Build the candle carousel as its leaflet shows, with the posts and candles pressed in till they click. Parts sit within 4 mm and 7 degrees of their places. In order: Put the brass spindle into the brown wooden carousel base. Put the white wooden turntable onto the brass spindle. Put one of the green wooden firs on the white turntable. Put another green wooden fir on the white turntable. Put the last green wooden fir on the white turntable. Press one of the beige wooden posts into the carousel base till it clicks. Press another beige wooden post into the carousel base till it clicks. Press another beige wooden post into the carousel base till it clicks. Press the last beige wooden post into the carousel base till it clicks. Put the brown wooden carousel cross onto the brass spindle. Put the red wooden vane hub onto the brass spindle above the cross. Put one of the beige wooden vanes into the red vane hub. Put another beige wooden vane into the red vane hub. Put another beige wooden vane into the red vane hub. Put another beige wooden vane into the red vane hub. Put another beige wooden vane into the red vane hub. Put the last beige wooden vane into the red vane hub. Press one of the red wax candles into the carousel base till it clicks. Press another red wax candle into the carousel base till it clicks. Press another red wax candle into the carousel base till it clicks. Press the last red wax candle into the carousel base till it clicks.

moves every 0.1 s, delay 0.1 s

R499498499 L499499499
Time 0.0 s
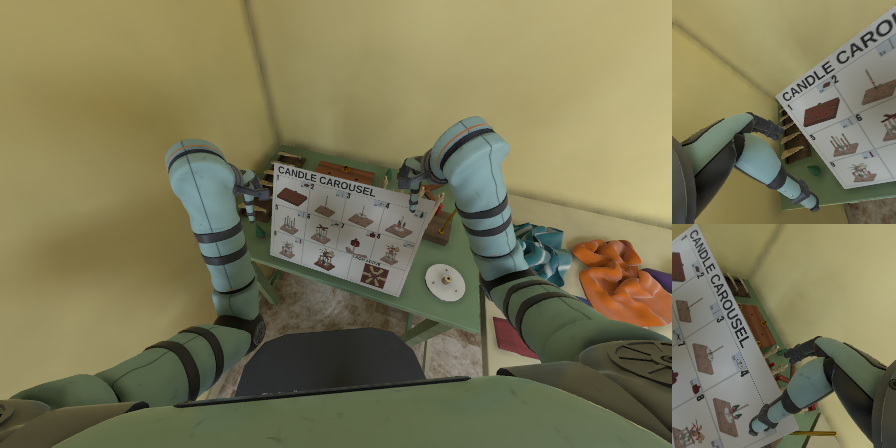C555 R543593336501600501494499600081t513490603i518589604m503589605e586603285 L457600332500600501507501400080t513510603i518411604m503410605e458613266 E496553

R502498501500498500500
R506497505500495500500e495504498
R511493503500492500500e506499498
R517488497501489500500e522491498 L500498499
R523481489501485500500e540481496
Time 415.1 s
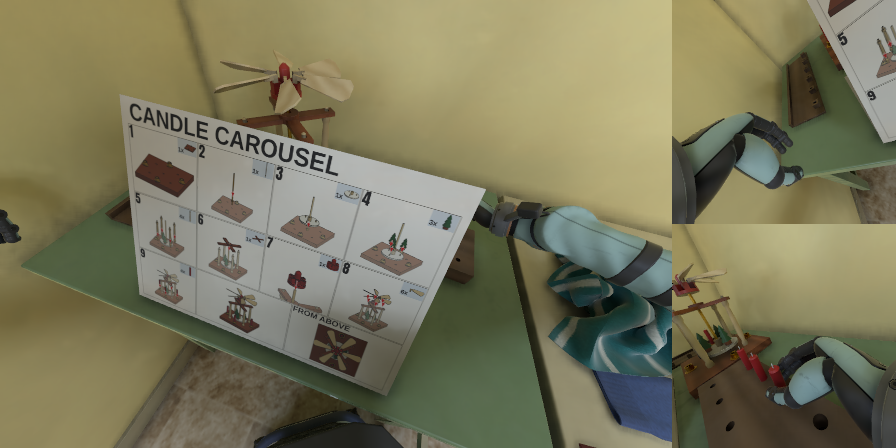C550 R558582328412547498498501600018t513524604i520554606m506554606e637551244 L403566285500600500516500401027t512481604i520441605m505441605e380514192 E486532

Rt500504500i500494500m500494500
Rt499505500i500494499m500499499
Rt500499500i500493500
Rt500504499i500498499m499496498
hold
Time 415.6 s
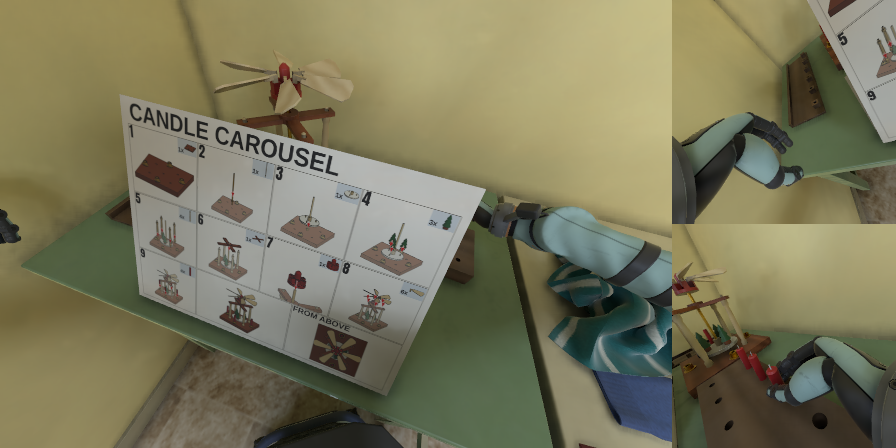C550 R558582328412547498498501600010t513526605i521547607m506551605e637551244 L403566285500600500516500401027t512481604i520441605m505441605e380514192 E486532

hold
R500490498
R500481499
R500479499
R499480501
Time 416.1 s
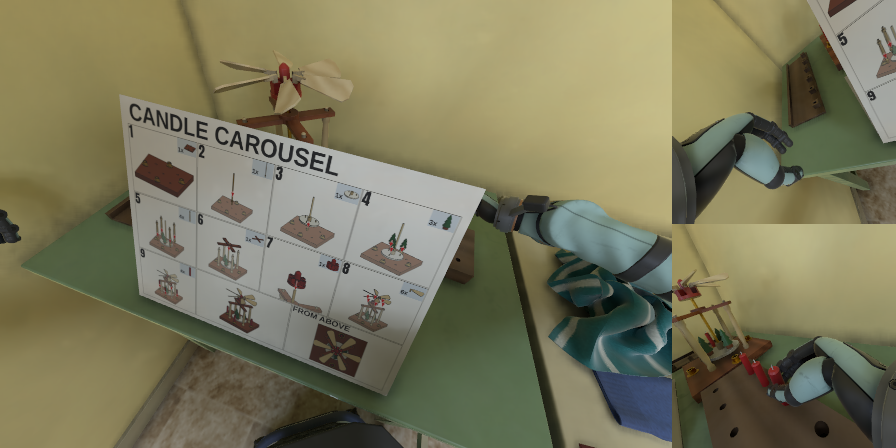C550 R558578328412548498498501600009t513526605i520547605m505549605e637549244 L403566285500600500516500401027t512481604i520441605m505441605e380514192 E486532

R498481508500500501500
R496482515501501503500
R494479522502502506500
R492476529502502509500
R489477535503503512500e489518530
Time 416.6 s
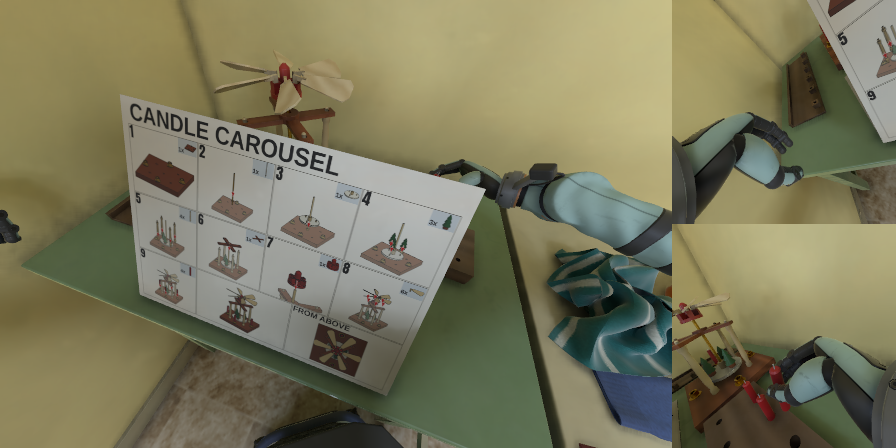C550 R556567337409542500500500600009t513526605i520547605m505549605e636546249 L403566285500600500516500401027t512481604i520441605m505441605e380514192 E486532

R485481539503505513500e485524535
R479487541502505509500e481515539
R475492540502504504500e478505540
R471500538500503499500
R467506536499503494500
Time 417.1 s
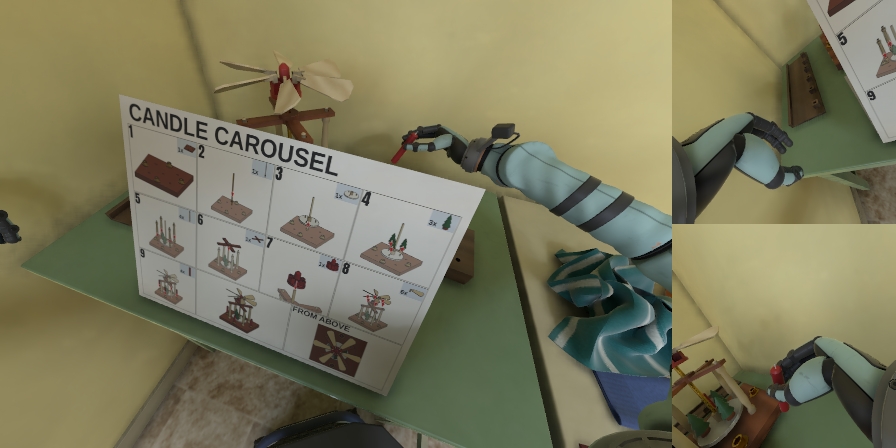C550 R546560357404527506505497600009t513527605i520546605m505549605e627554268 L403566285500600500516500401027t512481604i520441605m505441605e380514192 E486532

R466510534498502491500
R465511533497500489500
R462511530497497489500
R458509527498495489500
R454505521499493490500
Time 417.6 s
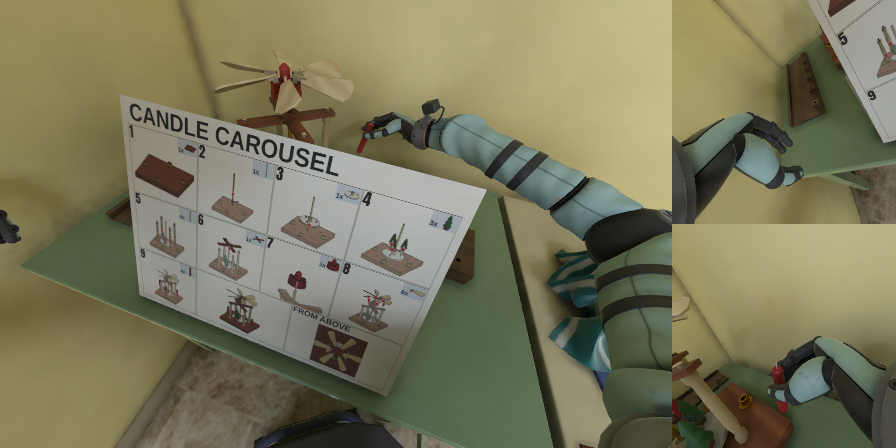C550 R527566376409542503504501600008t513527605i520546605m505549605e608552290 L404566285500600500516500401027t512481604i520441605m505441605e381513192 E486532

R452500513500490492500
R452497506500487495500
R453496501501486497500
R461496498501488499500
R471499497501490500500
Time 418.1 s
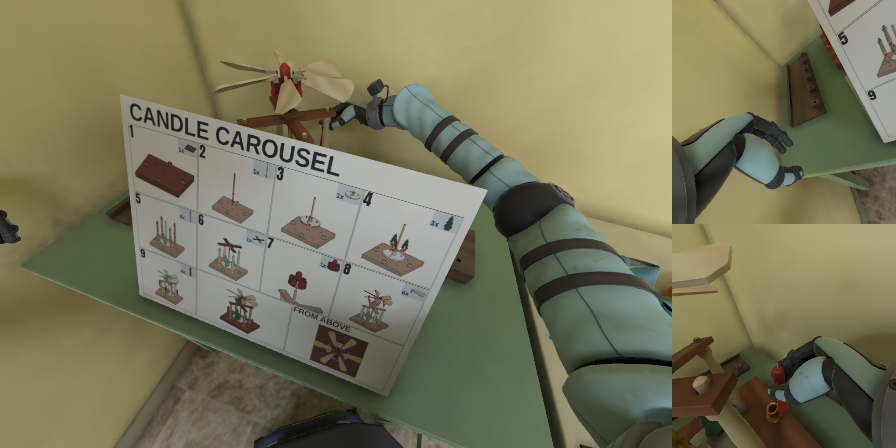C550 R500567382417553482480502598008t513527605i520546605m505549605e581555303 L404566284500600500516500401027t512481604i520441605m505441605e381513192 E486532

R481503496501493501500
R489506497500496501500
R496505498
hold
hold
